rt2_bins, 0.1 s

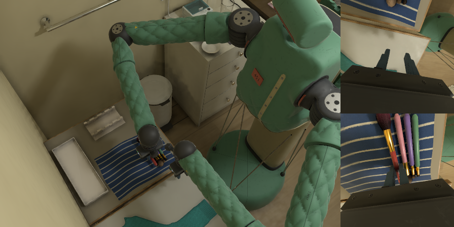R 630 -123 830, 0 -4 -100, -100 -1 0, 11. L 565 42 883, -1 0 -100, -100 -1 1, 40. Base. Camera 907 455 2224, -29 -44 -85, -84 55 0

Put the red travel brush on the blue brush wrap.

0 128 128 127 128 128 128 235 128 128 128 128 128 128 162 128 128 128
